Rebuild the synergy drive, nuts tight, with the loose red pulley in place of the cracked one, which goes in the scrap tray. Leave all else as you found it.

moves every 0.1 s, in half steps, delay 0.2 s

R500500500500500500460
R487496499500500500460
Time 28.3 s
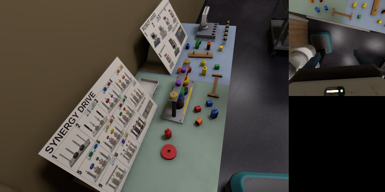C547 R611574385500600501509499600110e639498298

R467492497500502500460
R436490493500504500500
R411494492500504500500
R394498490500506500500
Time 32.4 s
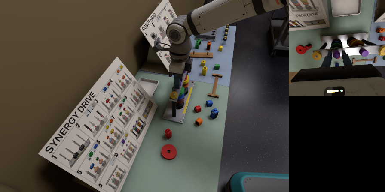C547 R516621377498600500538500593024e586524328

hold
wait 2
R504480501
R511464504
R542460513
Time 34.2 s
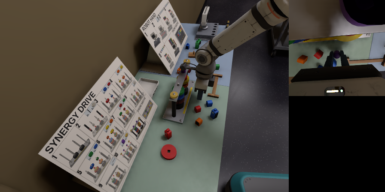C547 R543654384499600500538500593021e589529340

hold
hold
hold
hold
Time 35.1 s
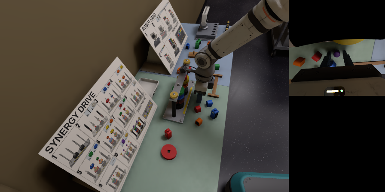C547 R543651384499600500538500593038e591526338

R485384509
R475386518
R464394526
R444414538
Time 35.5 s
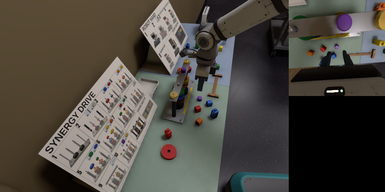C547 R541629385499600500538500593038e597518332

R427442546
R431486543
R447522535
R471542518
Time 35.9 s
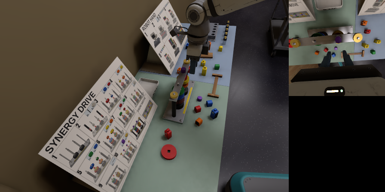C547 R530613393499600500538500593038e592523335

R488542508
R500526500
R503510499
hold
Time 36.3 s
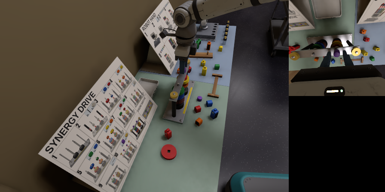C547 R524620397499600500537500593038e588528339

R500500500500500500462
hold
hold
hold
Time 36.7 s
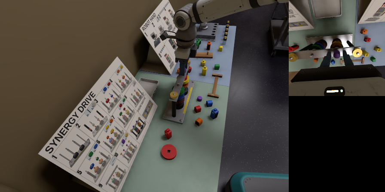C547 R524621397499600500537500593037e588528339

hold
hold
hold
hold
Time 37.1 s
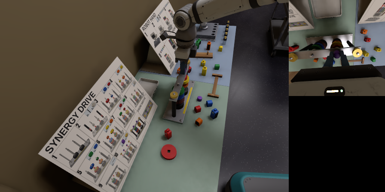C547 R524621396499600500537500593021e588528338

R502482501
R508466501
R538462507
R569484511
R585522513
R582556510
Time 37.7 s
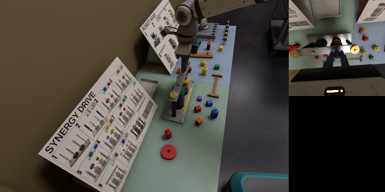C547 R529616397499600500537500593021e593524337

R564588507
R545602507
R529610503
R519612501
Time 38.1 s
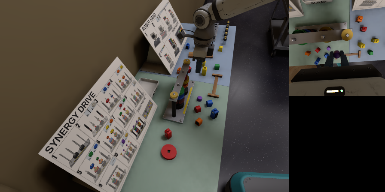C547 R544628399499600500538500593021e597524340

R511602500
R504588501
R502562501
R501540498500500500517
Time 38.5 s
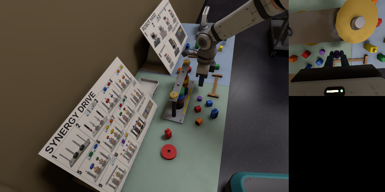C547 R547649400499600500537500593021e592532347

R500518500
hold
hold
hold
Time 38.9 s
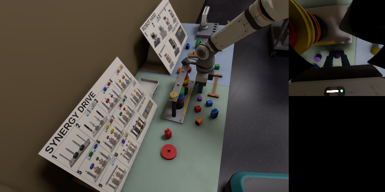C547 R547656399499600500537500593032e591535349

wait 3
R502480501500502500509
R500454500500506500500
R497420497500524500500
R492400493500546500500
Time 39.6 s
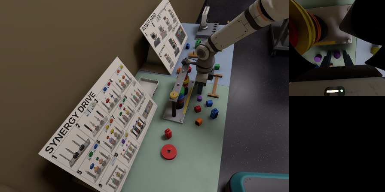C547 R547654400499600500538500592045e592532347

R484388485500568500500
R476388475500582500500
R461396458500594500500
R448408447500602500500
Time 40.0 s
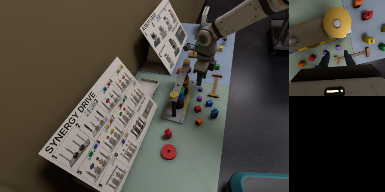C547 R545635397499600501568500574046e597523339

R438424434498606499500
R430440427498608499500
R423460419500606500500
R418474415500602500500
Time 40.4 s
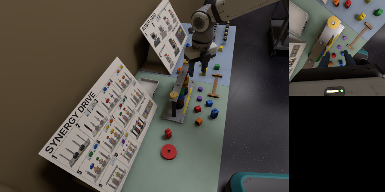C547 R534617386499600501599501513046e596518329

R419488413499592502500
R422500417499580502500
R438518434500558500500
R456532454500538500500
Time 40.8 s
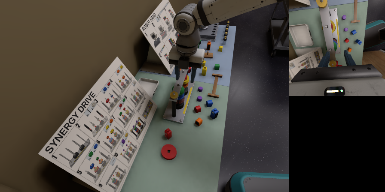C547 R518612370499600501586501448046e589519322

R479544478499518502500
R494540493499506502460
R501528498500500500460
R500510500500500500460
